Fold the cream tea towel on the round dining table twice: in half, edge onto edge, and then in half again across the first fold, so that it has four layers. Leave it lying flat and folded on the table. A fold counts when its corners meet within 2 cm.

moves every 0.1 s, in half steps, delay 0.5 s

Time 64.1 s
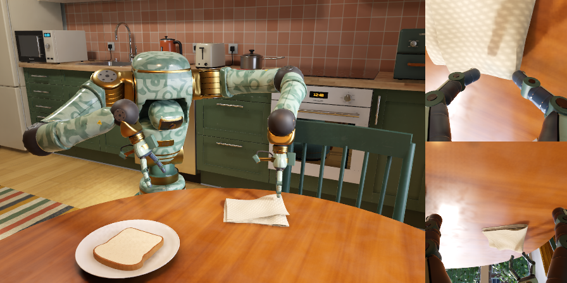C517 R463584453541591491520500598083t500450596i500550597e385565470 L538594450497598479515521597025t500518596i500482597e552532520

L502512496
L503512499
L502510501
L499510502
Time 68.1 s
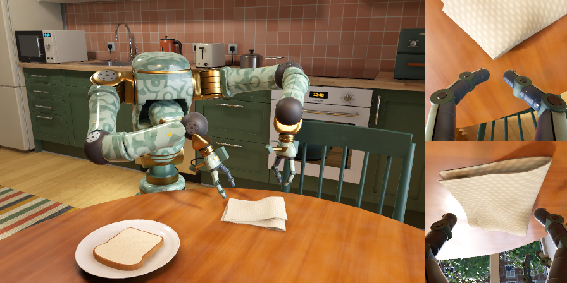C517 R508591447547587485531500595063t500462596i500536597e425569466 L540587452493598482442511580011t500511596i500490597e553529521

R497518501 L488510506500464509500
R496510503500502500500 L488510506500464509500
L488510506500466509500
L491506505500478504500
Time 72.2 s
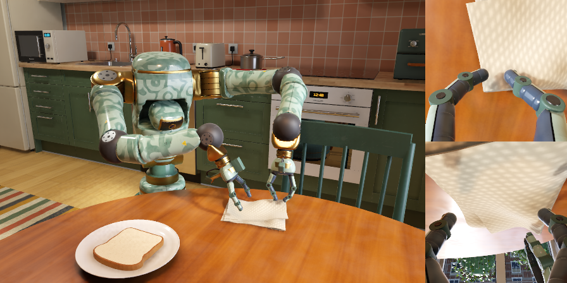C517 R516595442549585480537501593065t500462597i500538597e434569468 L538594446493597477405500532012t500512597i500489597e551532517

R517508450494512493500 L500518529
R520518463 L499512517
R518522480 L498504508
R508516493498500499500
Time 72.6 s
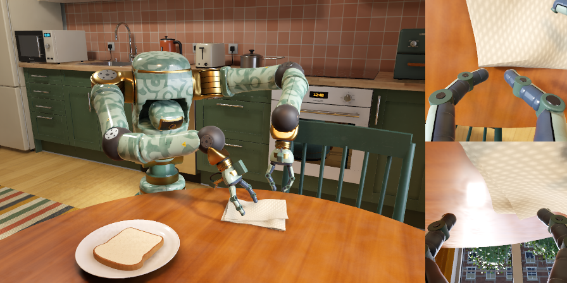C517 R518594432551580469547504588064t500462596i500538597e436567468 L538591452493597477405500532012t500512597i500489597e553529522

hold
hold
hold
hold
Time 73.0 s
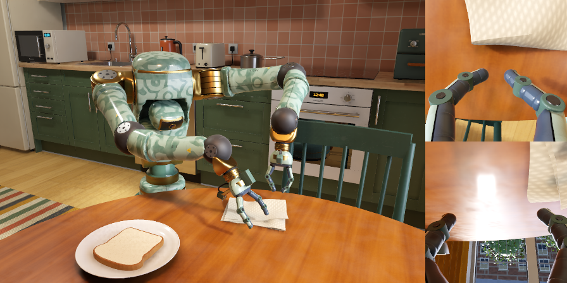C517 R523596421551577462555505584064t500462596i500538597e445563470 L539594457493597477405500532012t500512597i500489597e555530526

hold
hold
R491496509
hold
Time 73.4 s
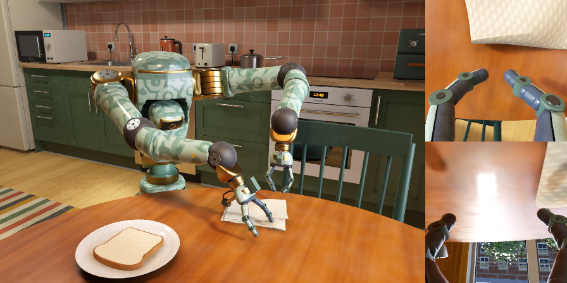C517 R525598419551577461555505583064t500462596i500538597e449562472 L539594458493597477405500532012t500512597i500489597e555530526

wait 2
R497504505 L498506499
R499512506 L499514497
R498516508 L498516495
R496514509 L497514492
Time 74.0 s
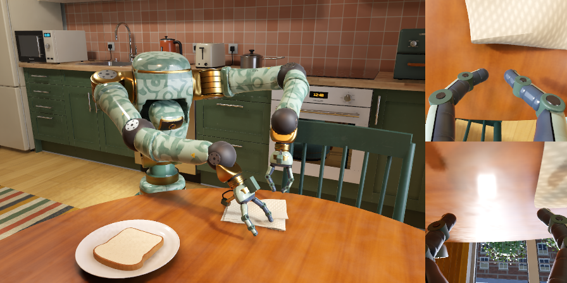C517 R524598419551577461555505583064t500462596i500538597e448562472 L539594457493597477405500532012t500512597i500489597e555530526

L494510490
R492500507 L492504489
L493500488
L494500488
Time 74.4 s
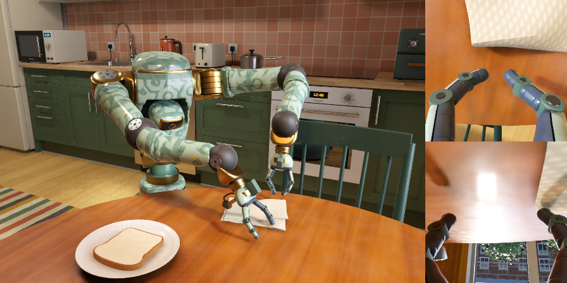C517 R525600419551577461555505583064t500462596i500538597e450562473 L539596457493597477405500532012t500512597i500489597e555531525

L494498488
L494498488
L496498489
L496500489
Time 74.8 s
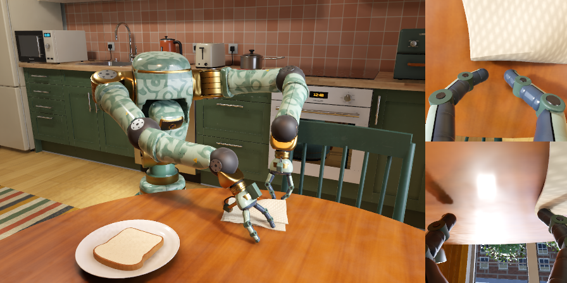C517 R525602419552577462555505584065t500462596i500538597e451562474 L539598454493597477405500532012t500512597i500489597e554532522

L497500488
L496500489
L495500496
L496500500t500500499
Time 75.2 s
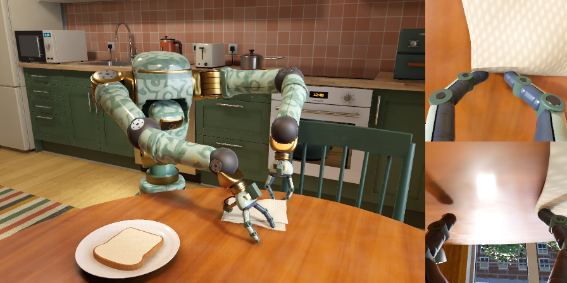C517 R525602419552577462555505584065t500462596i500538597e451562474 L538598451493597477405500532012t500512597i500489597e552533520

hold
hold
hold
L497502501
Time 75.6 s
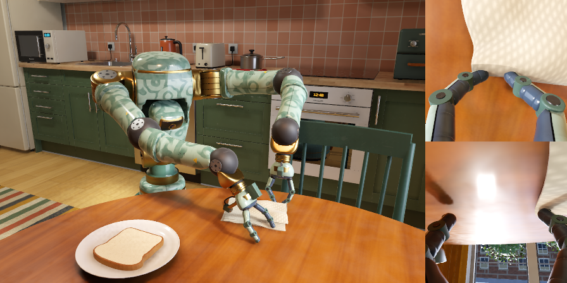C517 R525602419552577462555505584065t500462596i500538597e451562474 L538599448493597477405500532012t500512597i500489597e551534517

L497504496
L495504496
L496506498t500500501
L498508499
L498506499
L497506501
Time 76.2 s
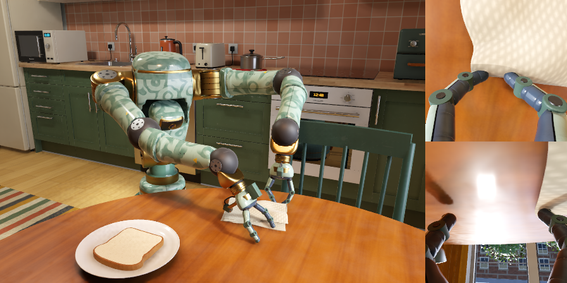C517 R525602419552577462555505584065t500462596i500538597e451562474 L538599448493597477405500532012t500512596i500489597e551534517

Ri500500501
L496502503
hold
hold
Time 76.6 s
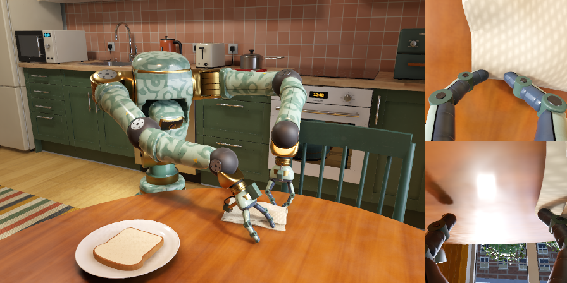C517 R525602419552577462555505584065t500462596i500538597e451562474 L538600447493597477405500532012t500512596i500489597e550535516

hold
R492492507 Lt500501500
R491484505
R486474502
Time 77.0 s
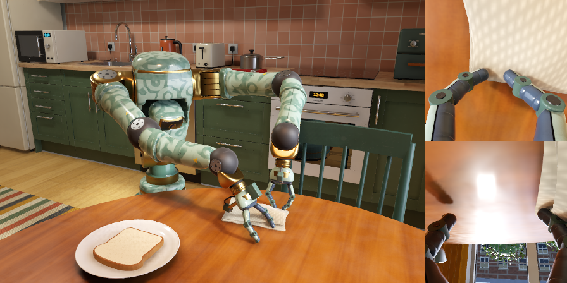C517 R525602419552577462555505584065t500462596i500538597e451562474 L538601447493597477405500532011t500511597i500489597e550535515

R480468499i500500499
R472464502 L496500503
R470464508 Lt500501500
R476476509
hold
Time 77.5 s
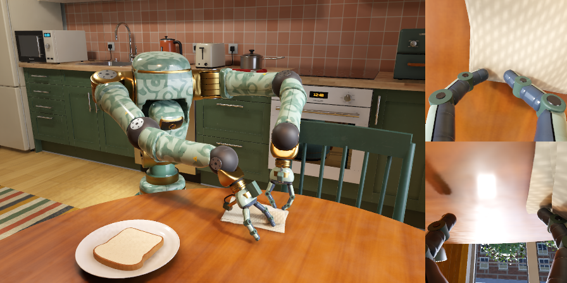C517 R525600419551577462555505584065t500462596i500538597e451561473 L538601447493597477405500532011t500511596i500489597e550535515

hold
hold
hold
hold
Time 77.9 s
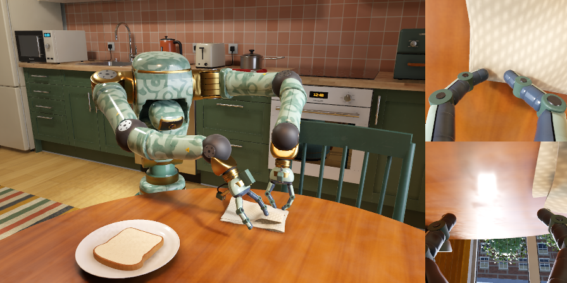C517 R521593418551577461555505583064t500462596i500538597e444562470 L538601447493597477405500532011t500511596i500489597e550535515

R496498503 Lt500501501
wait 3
R511502514
R528506524
R532510531
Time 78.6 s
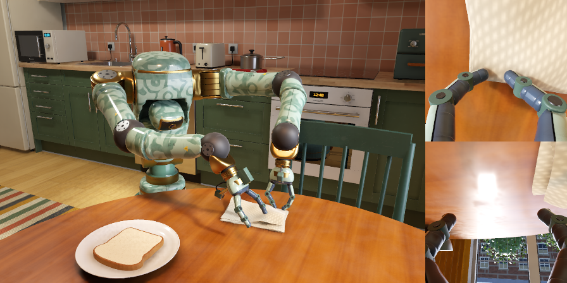C517 R521593418551577461555505583064t500462596i500538597e443562469 L538601447493597477405500532012t500512596i500489597e550535515

R524512529
R514518522
R507520514
R499518506
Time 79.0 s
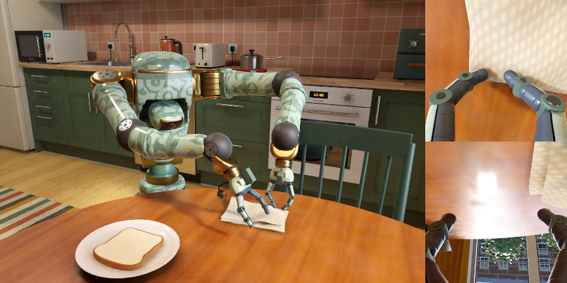C517 R523593419551577462555505584064t500462596i500538597e445562470 L538601447493597477405500532011t500511596i500489597e550535515

R493514501
R488508497 Lt500502500
R487502494
R488488497
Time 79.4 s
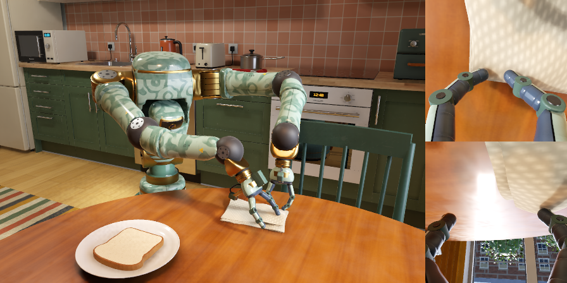C517 R529597423551577461555505583064t500462596i500538597e451561473 L538601447493597477405500532011t500511597i500489597e550535515

R486476502
R479468501
R475468497
R468470493 Lt500501501
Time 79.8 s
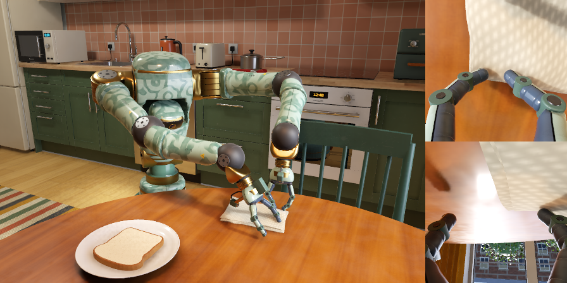C517 R529600422551577462555505584064t500462596i500538597e454561475 L538601447493597477405500532012t500512596i500489597e550535515

R461476493
R469486496
hold
hold
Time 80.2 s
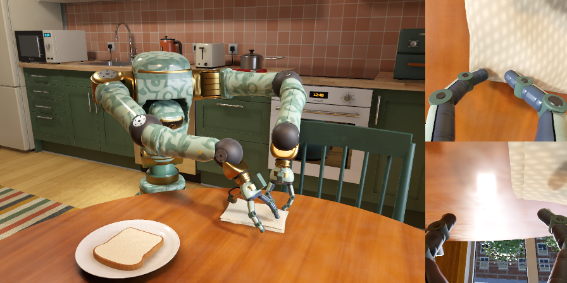C517 R527596420551577461555505584064t500462596i500538597e453560474 L538601447493597477405500532012t500512596i500489597e550535515

hold
R473480514t500490500i500511500e477498487 L496488503
R450462525t500490501 L496478503t500507500i500494500
R436458532t500491500i500509500 L496470503t500519499i500482500
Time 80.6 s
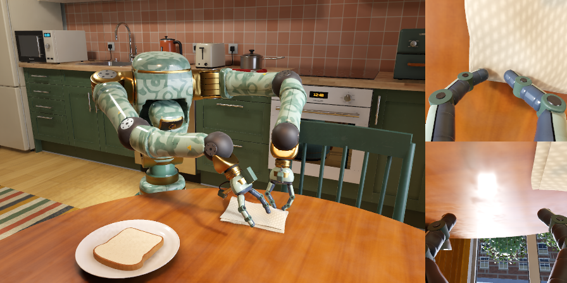C517 R522592418551577461555505583064t500462596i500538597e446561470 L538601447493597477405500532012t500512596i500489597e550535515

R434462535t500496500 L497466505t500528499i500471500
R430468535501496498500 L499458511t500530500i500467500e502482505
R428470535502492496500 L501448516t500520500
R428472535502488496500 L504438524
R426472535502488496500 L508432535t500502499i500497499
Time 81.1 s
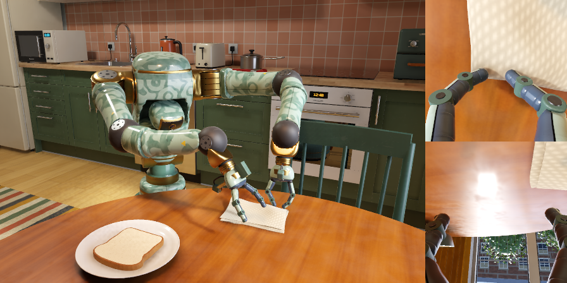C517 R518588420551577461555506583081t500455597i500546597e438562467 L538599447493597477405500532015t500514597i500488597e550534516

R420476537502488496500 L513432546
R417478536503488495500 L518434555
R414482537503488495500 L523440564
R418486536502488496500 L522450566e517492561
